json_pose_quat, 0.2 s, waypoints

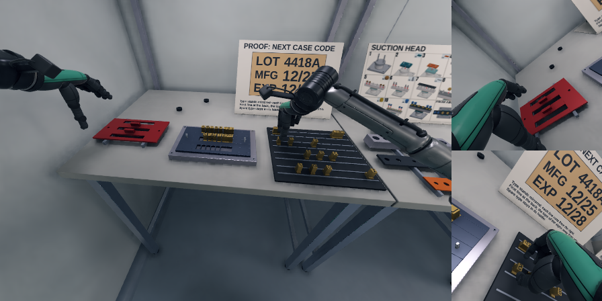R 623 -214 50, 0 0 -100, 99 -16 0, 15, tips 15 25 124, 15 68 125, 7 43 74, -10 40 66, -22 39 59. L 612 332 150, 24 -4 -97, -96 15 -24, 96, tips 15 12 123, 21 -106 124, 4 -106 125, -13 -107 122, -28 -104 102. Base. Camera 181 -4 373, 74 -4 -67, -5 -100 1
{"right": {"position": [0.623, -0.214, 0.050], "rotation": [0.001, 0.760, 0.650, 0.002], "gripper": 0.015, "thumb": [0.015, 0.025, 0.124], "index": [0.015, 0.068, 0.125], "middle": [0.007, 0.043, 0.074], "ring": [-0.010, 0.040, 0.066], "little": [-0.022, 0.039, 0.059]}, "left": {"position": [0.612, 0.332, 0.150], "rotation": [0.077, -0.646, 0.754, -0.092], "gripper": 0.096, "thumb": [0.015, 0.012, 0.123], "index": [0.021, -0.106, 0.124], "middle": [0.004, -0.106, 0.125], "ring": [-0.013, -0.107, 0.122], "little": [-0.028, -0.104, 0.102]}, "base": [0.000, 0.000, 0.000]}

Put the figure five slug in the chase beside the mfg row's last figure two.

{"right": {"position": [0.623, -0.215, 0.042], "rotation": [0.001, 0.757, 0.653, 0.001], "thumb": [0.015, 0.026, 0.124], "index": [0.015, 0.067, 0.125], "little": [-0.021, 0.039, 0.059]}}
